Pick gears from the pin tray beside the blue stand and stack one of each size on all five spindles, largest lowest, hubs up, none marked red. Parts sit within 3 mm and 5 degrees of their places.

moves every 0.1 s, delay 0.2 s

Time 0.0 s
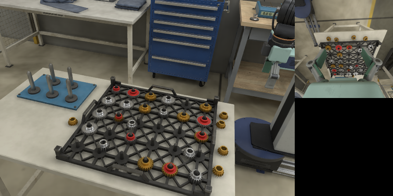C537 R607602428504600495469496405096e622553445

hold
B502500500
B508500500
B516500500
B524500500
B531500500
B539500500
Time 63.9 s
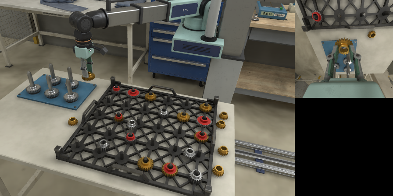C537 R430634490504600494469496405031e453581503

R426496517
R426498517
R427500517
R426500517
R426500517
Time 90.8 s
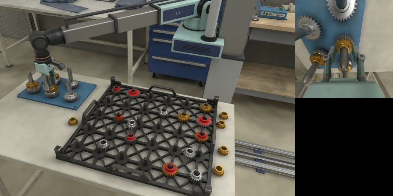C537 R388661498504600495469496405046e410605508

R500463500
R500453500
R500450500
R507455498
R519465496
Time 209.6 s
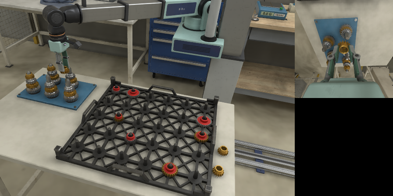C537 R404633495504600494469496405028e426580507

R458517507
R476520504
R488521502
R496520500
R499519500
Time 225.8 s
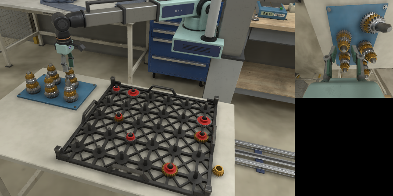C537 R408644518503600494469496405043e431589528

R539487470
R549494463
R555501457
R557504455
R558506454
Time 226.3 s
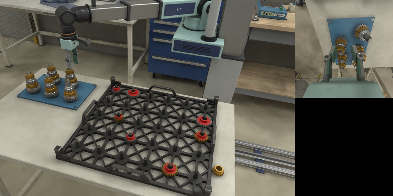C537 R422638507503600494469496405043e445584518

R559507454
R559508453
R559509453
R558509453
R558508454
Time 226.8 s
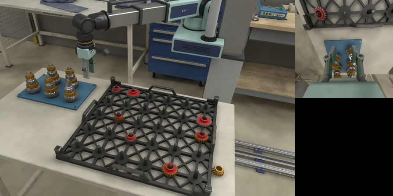C537 R445641488503600495469496405043e465587503

R558508454
R558508455
R559509455
R559509455
R560509455
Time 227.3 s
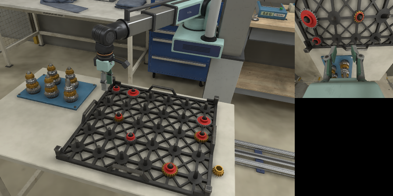C537 R468644470503600495469496405043e485590487

R560509455
R560509455
R559509454
R559509454
R558508454
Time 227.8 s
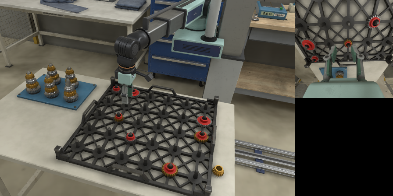C537 R492648452503600495469496405043e505593471

R559508454
R559509453
R559509453
R559509453
R559509454
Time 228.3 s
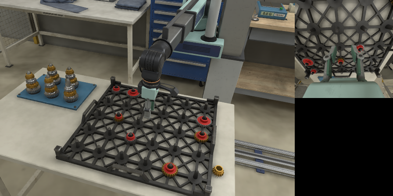C537 R515651434503600495469496405043e525596455

R559509454
R559509454
R559509454
R559509454
R560509454
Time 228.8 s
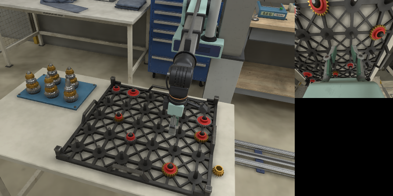C537 R536655417503600495469496405043e545599437

R560509454
R559509456
R554508458
R548507463
R537506471
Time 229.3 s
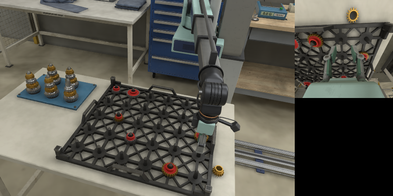C537 R561658398503600495469496405043e565602420

R526504480
R514502489
hold
hold
R501500500
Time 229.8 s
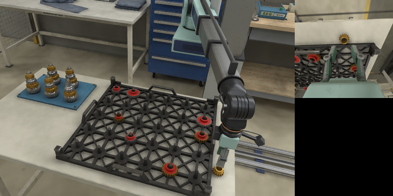C537 R571660390503600495469496405043e574603412

hold
hold
R500507500500500500503
R501515500500500500503
R501526501500500500503
R501533501500500500495
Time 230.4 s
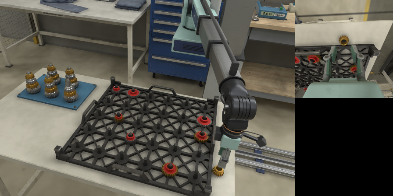C537 R572662390503600494469496405046e574605412

R501531501
R501525501
R501514500500500500505
hold
hold
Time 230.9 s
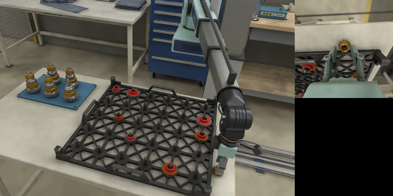C537 R572672390503600495469496405041e575614412

R500501500500500500475
hold
hold
hold
hold
